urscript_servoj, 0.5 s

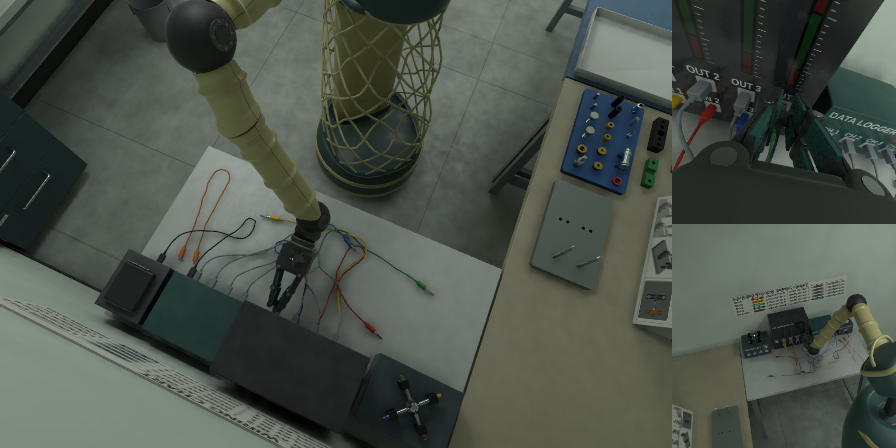R joints 109 48 15 98 12 66 147, 793 -644 114, 67 -65 -36, -69 -72 0, 15. Torso joints 829. Base. Camera 983 -580 1175, -30 13 -95, 34 94 2
servoj([1.9095, 0.8443, 0.2700, 1.7137, 0.2153, 1.1499, 2.5730])
rq_move(221)
set_torso([0.829])
set_base([0.000, 0.000, 0.0000])

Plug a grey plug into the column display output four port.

servoj([1.9083, 0.8450, 0.2710, 1.7024, 0.2154, 1.1396, 2.5705])
rq_move(238)
set_base([0.000, 0.000, -0.0003])
